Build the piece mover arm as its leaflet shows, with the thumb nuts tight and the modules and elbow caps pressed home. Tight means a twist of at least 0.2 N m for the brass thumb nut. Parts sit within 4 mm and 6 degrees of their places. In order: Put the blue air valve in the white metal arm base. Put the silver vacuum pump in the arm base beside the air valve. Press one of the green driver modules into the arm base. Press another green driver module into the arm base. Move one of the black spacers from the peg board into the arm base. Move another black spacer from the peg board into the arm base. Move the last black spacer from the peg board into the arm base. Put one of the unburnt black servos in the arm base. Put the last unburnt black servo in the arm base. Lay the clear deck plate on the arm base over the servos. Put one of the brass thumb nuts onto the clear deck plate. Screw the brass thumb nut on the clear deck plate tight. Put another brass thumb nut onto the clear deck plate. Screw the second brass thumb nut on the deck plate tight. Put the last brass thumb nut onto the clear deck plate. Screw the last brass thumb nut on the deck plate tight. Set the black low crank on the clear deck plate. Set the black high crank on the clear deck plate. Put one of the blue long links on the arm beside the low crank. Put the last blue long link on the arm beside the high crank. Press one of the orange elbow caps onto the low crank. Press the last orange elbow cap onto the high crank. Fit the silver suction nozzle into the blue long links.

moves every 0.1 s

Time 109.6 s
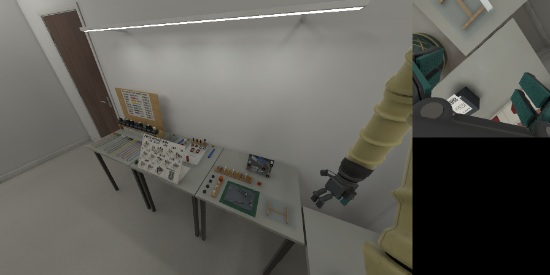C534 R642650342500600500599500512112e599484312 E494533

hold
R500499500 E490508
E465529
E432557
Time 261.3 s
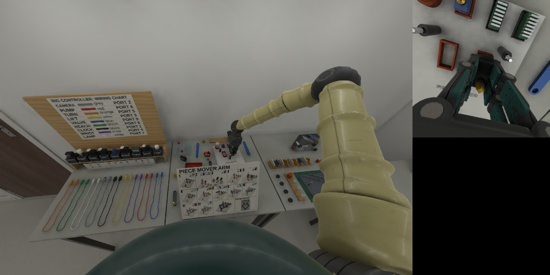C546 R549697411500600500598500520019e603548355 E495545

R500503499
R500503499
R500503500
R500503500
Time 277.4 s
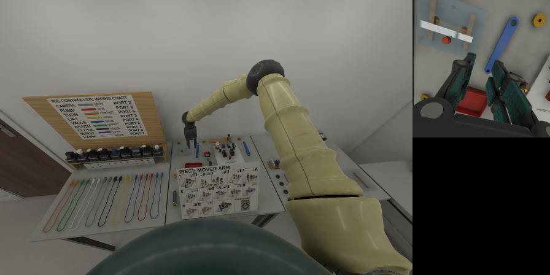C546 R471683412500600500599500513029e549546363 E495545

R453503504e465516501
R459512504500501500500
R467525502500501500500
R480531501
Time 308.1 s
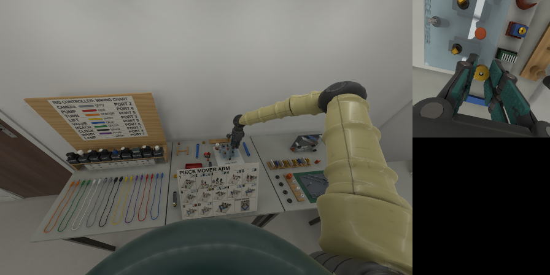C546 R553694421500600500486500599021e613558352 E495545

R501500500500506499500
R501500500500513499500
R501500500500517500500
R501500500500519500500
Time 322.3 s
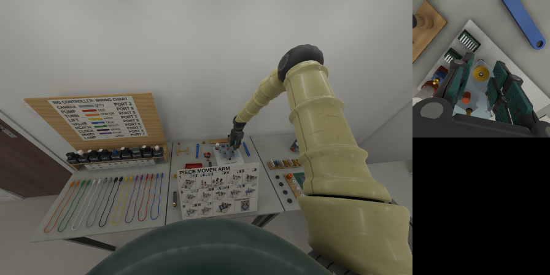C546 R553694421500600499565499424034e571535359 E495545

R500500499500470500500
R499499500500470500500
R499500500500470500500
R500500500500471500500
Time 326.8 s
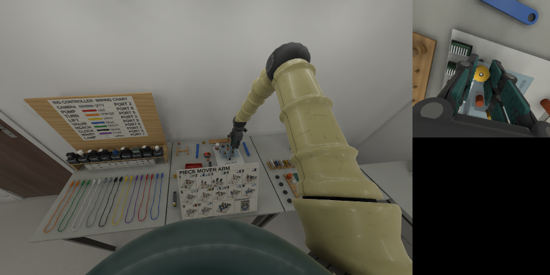C546 R553695421500600499521499402021e561534360 E495545

R499499500500538500500
R499499500500538500500
R499499499500539500500
R499499500500539500500
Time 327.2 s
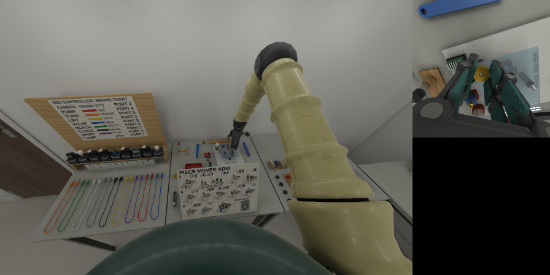C546 R553695421499600499455499411021e552533360 E495545

R499499500500538499500
R499499500500538499500
R499499500500539500500
R499499499500539500500
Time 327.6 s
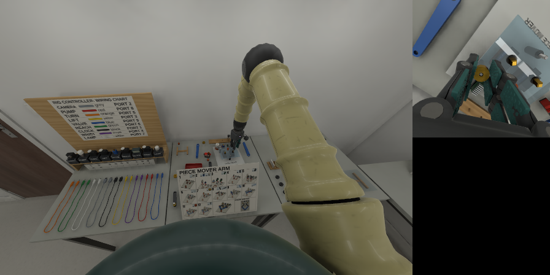C546 R553695421499600499417499445021e542534359 E495545

R499499499500538500500
R499499499500538500500
R499499499500538500500
R499499499500530500500
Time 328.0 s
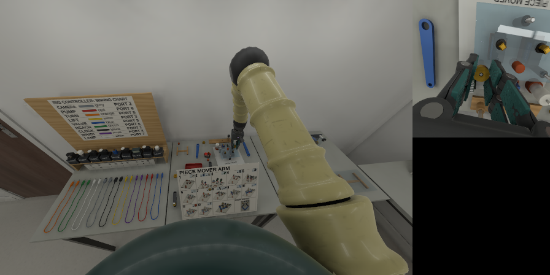C546 R553695421499600500400499507021e532536358 E495545

R499499500500514500500
hold
hold
R500500500500500500515
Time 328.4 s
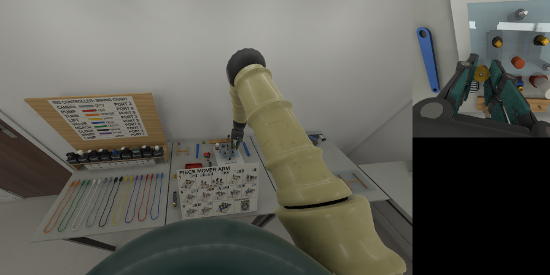C546 R553695421499600500401499514021e530537358 E495545

R500500500500500500513
hold
hold
hold
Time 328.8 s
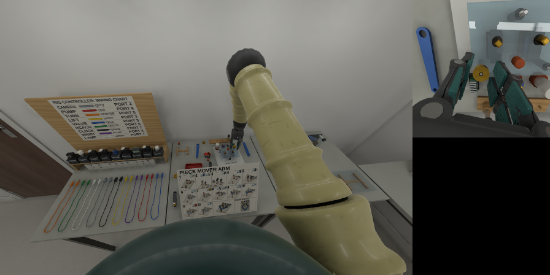C546 R553695421499600500401499514034e530537358 E495545

hold
hold
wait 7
R499499500500493500500
R499499500500481500500
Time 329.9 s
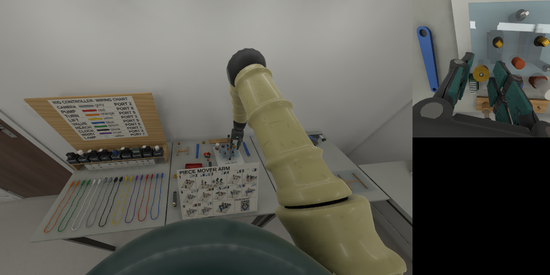C546 R553695421499600500400499510034e530537358 E495545

R500500500500473500500
R501500499500470500500
R500499500500470500500
R500499500500470500500
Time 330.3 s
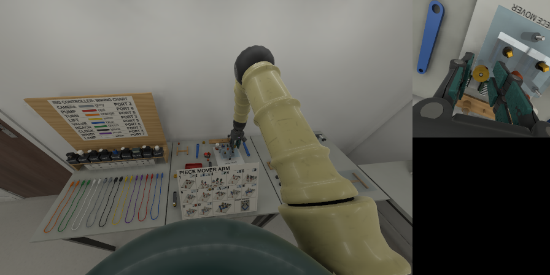C546 R553695421499600500406499466034e536535359 E495545

R499500500500470500500
R500500500500470500500
R500500500500470501500
R500500499500470501500
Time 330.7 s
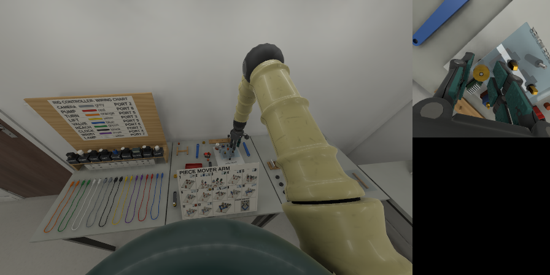C546 R553695421499600499431499427034e544534359 E495545

R500499499500470500500
R500499500500470500500
R500500500500470500500
R500500500500470500500
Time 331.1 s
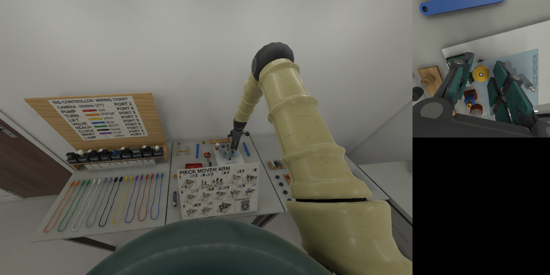C546 R553695421500600499472499404034e550534360 E495545

R500499500500471500500
R500499500500471500500
R499500500500470500500
R500500500500470500500
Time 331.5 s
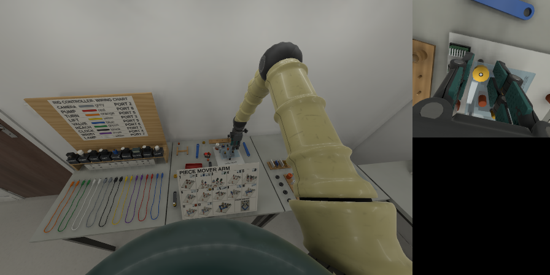C546 R553695421500600499517499402034e556534360 E495545

R500500500500470500500
R500499500500470500500
R499499500500470500500
R499500499500471500500
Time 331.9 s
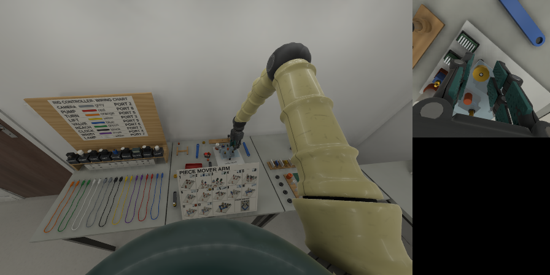C546 R553695421501600499555499417034e562534360 E495545

R500500499500471500500
R500500500500470500500
R500500500500470500500
R500500499499470500500
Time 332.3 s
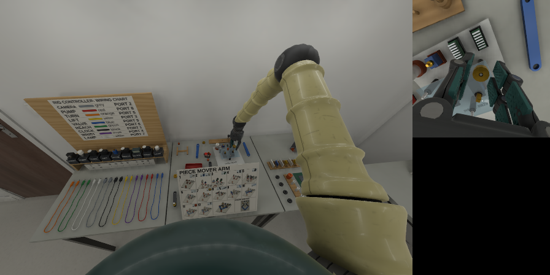C546 R553695421501600500589499455034e569535360 E495545

R500499499499470500500
R499499500500478501500
R499500500500490501500
hold
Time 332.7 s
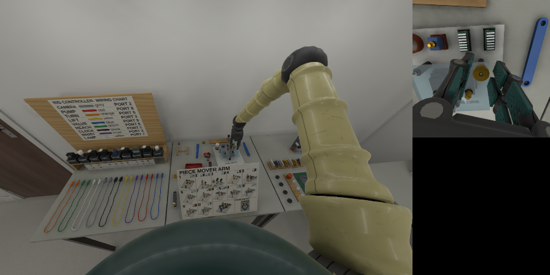C546 R553695421500600499599499486034e574536359 E495545

hold
hold
hold
hold
hold
